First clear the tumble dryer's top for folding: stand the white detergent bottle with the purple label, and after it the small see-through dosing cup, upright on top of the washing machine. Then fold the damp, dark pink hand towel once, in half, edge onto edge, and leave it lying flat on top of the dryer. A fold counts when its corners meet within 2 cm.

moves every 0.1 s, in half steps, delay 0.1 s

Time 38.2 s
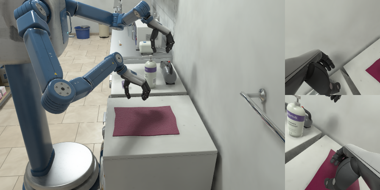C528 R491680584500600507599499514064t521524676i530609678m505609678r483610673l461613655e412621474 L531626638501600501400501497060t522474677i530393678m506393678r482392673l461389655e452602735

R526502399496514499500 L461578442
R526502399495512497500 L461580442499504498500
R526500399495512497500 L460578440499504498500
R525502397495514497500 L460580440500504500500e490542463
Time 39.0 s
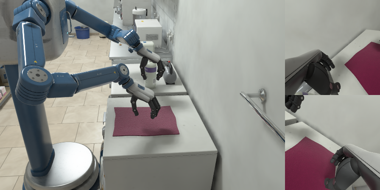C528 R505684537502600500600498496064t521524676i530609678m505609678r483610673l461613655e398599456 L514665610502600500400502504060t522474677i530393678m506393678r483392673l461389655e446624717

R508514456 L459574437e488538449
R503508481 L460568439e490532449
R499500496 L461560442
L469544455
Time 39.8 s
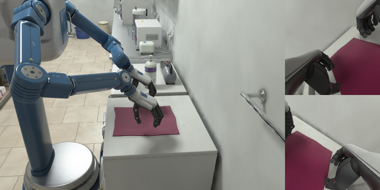C528 R507687529502600500600498494064t521524676i530609678m505609678r483610673l461613655e396597455 L502687590502600500400502505060t522474677i530393678m506393678r483392673l461389655e442634703

hold
hold
hold
R497498503 L497498505
R497498505
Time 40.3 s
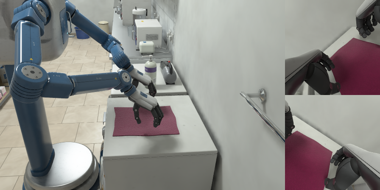C528 R507687529502600500600498494064t521524676i530609678m505609678r483610673l461613655e396597455 L502687590502600499400502506060t522474677i530393678m506393678r483392673l461389655e442634703

hold
L499496502
hold
hold
R497518503t500501500i500499500r500498500l500498500 L499520502
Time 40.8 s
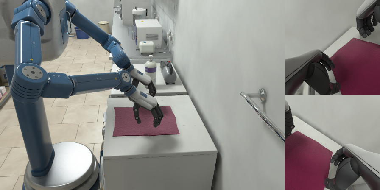C528 R507687529502600500600498494064t521524676i530609678m505609678r483610673l461613655e396597455 L502687590502600499400502506060t522474677i530393678m506393678r483392673l461389655e442634703

R495542505t500506499i500496499m501498499 L499540502
R493554506t500501500i500498500m500498500r500499500l500500499e508528512 L499550502e492512492
R495548504t500504500i500497500r500499500l500499500 L501544502e494508493
R497532503t500499500i500501500 L501534502
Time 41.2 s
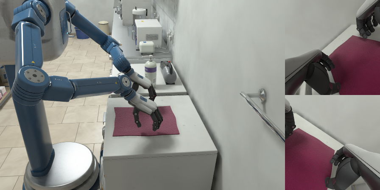C528 R506695530502600500600498495059t521527676i530606678m506608677r483608673l461611655e397601456 L503694590502600500400502506060t522474677i530393678m506393678r483392673l461389655e440636703

R497520503t500499500l500499500 L498522501
R496514501 L497516503
R496514501 L497512503
L497506503
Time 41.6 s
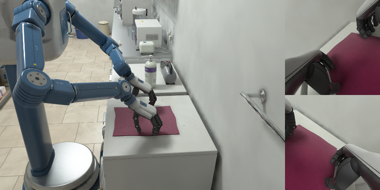C528 R506702530502600500600498494060t521526676i530607678m505607678r483608673l461611655e397604458 L503701590502600500400502506060t522474677i530393678m506393678r483392673l461389655e438638703

R499500502
L499502502
Rt500500501
Rm501500500
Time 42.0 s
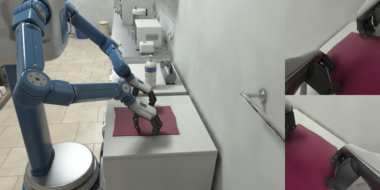C528 R506702530502600500600498494060t521526677i530607678m505607678r483608673l461611655e397605458 L503701590502600499400502506060t522474677i530393678m506393678r483392673l461389655e438638703

R498502501
R498506501 Lt499501500
hold
Li501500501m499500501
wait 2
Rt500503500i500499501m500498500r500498500l500498500 Lt500499500i500503500m500502500r500502500l500502500
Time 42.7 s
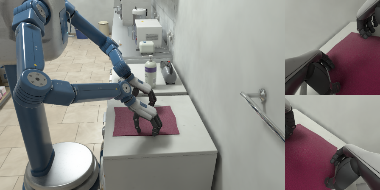C528 R506702530502600500600498494060t521526677i530607678m506607678r483608673l461611655e397605458 L503701590502600499400502506060t521474676i530393679m505393678r483392673l461389655e438639702

Rt500506500i500496500m500495500r500495500l500494500 Lt500496500i500506499m500506499r500505500l500505500
Ri500495500 Li500507499l500505500
Ri500494500m500495500r500495500l500494500 Lt500495500i500507500m500505500r500505500l500505500
Rt500500499i500495500m500495500r500495500l500495500 Lm500504500r500505500l500505500
Ri500495500m500495500r500495500l500495500 Lt500496500i500505500m500504500r500505500l500505500
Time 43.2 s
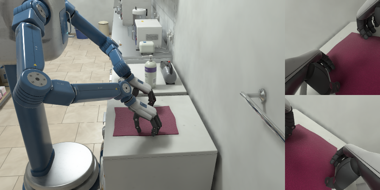C528 R506702530502600500600498494053t521528677i530602678m506602678r483603673l461604655e397605458 L503701590502600499400502506052t521472677i530400678m505398678r483397673l461395655e438639702

Ri500494500m500495500r500495500l500495500 L499502502t500495500i500507499m500505500r500505500l500505500
Ri500494500m500495500r500495500l500495500 Lt500495500i500507499m500505500r500505500l500505500
Ri500494500m500495500r500495500l500495500 Lt500494500i500506500m500505500r500505500l500505500
Ri500493500m500495500r500495500l500495500 Lt500494500i500504500m500505500r500505500l500505500
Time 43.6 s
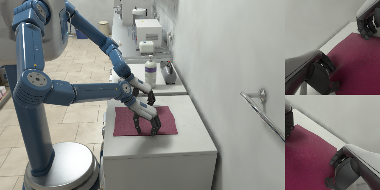C528 R507702530502600500600498494049t521526676i530597678m506596678r483596673l461598655e397605458 L503701590502600499400502506043t521469677i530406678m505404678r483403673l461401655e438639702

Ri500493500m500495500r499495500l500495500 Lt500494500i500505500m500505500r500505500l500505500
Ri500493500m500495500r499495500l500495500 Lt500493500i500506500m500505500r500505500l500505500
Ri500492499m500495500r500495500l500495500 Lt500493500m500505500r500505500l500505500
Ri500492499m500495500r500495500l500495500 Lt500493499i500506499m500505500r500505500l500505500
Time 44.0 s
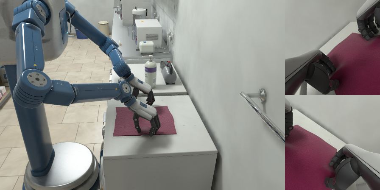C528 R507702530502600500600498494043t521526676i530590679m506590678r482590673l461592655e397605458 L503701590502600499400502506032t521464677i530411678m506410678r483410673l461407655e438639702

Ri500492499m500495500r500495500l500495500 Lt500493499i500507499m500505500r500505500l500505500
Ri500494500m499495500r500495500l500495500 Lt500493500m500505500r500505500l500505500
Ri500494500m499495500r500495500l500495500 Li500504500m500505500r500505500l500505500
Ri500494500m500495500r500495500l500495500 Lt500494500i500504500m500505500r500505500l500505500
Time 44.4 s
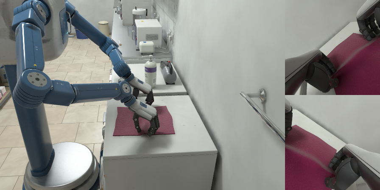C528 R507702530502600500600498494036t521526676i530582678m506584678r482583673l461585655e397605458 L503701590502600499400502506019t521457677i530418678m506416678r483416673l461414655e438639702

Ri500493499m500495500r500495500l500495500 Lt500492499i500504500m500505500r500505500l500505500
Ri500493499m500495500r500495500l500495500 Lt500492499i500505500m500505500r500505500l500505500
Ri500493499m500495500r500494500l500495500 Lt500492499i500505500m500505500r500505500l500505500
Rm500495500r500494500l500495500 Lt500498500i500506500m500505500r500505500l501505500
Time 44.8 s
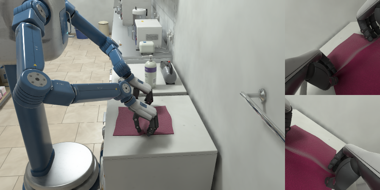C528 R507702530502600500600498494029t521526676i530575678m506578678r482577673l461579655e397605458 L503701590502600499400502506009t521452677i530421678m506422678r483422673l460420655e438639702

Ri500496499m500495500r500495500l500496500 Li499501500m500506500r500505500l501505500
Rm500495500l500497500 Lm500506499r500505500
Rt500510500i499499500m500500499 Lt501492498i499504498m500501499r500503500
Rt501514499i499498499m500500499 Lt501488497i500507498m500501498l500501500
